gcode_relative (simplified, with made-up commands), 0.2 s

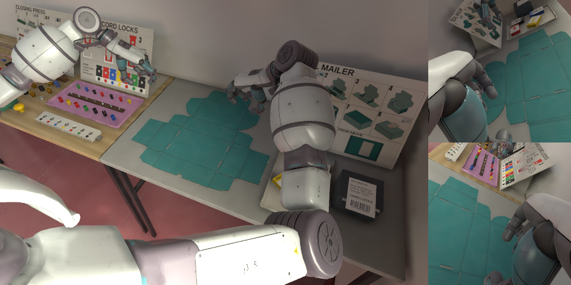R 748 -205 980, 2 9 -100, 21 97 9, 35, tips 23 20 140, 23 96 142, 8 54 93. L 709 187 998, 0 -9 -100, -30 95 -9, 35, tips 23 -20 140, 23 -97 142, 8 -54 93. Base. Camera 109 -414 1548, 59 30 -74, 42 -90 -3

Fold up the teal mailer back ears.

T1 G91 G1 X0.5 Y-7.9 Z-32.6 A0.1 B0.1 C6.4 S35.3
T2 G91 G1 X18.7 Y-30.3 Z-30.5 A-0.4 B-0.5 C-7.5 S35.3
